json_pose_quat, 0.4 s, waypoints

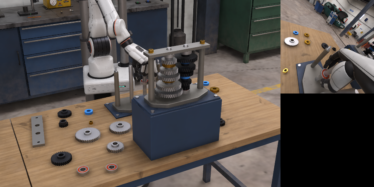R 445 202 940, 0 0 -100, 55 84 0, 41, tips 22 35 177, 34 96 178, 9 98 179, -14 61 79, -31 60 72. Base. Camera 2159 -73 1676, -90 13 -43, 16 99 -2
{"arm": {"position": [0.445, 0.202, 0.940], "rotation": [0.002, 0.287, 0.958, 0.000], "gripper": 0.041, "thumb": [0.022, 0.035, 0.177], "index": [0.034, 0.096, 0.178], "middle": [0.009, 0.098, 0.179], "ring": [-0.014, 0.061, 0.079], "little": [-0.031, 0.060, 0.072]}, "base": [0.000, 0.000, 0.000]}

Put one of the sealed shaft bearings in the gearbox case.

{"arm": {"position": [0.445, 0.201, 0.941], "gripper": 0.055, "thumb": [0.022, 0.027, 0.177], "index": [0.034, 0.106, 0.178], "middle": [0.009, 0.106, 0.178], "ring": [-0.014, 0.059, 0.085], "little": [-0.030, 0.058, 0.077]}}
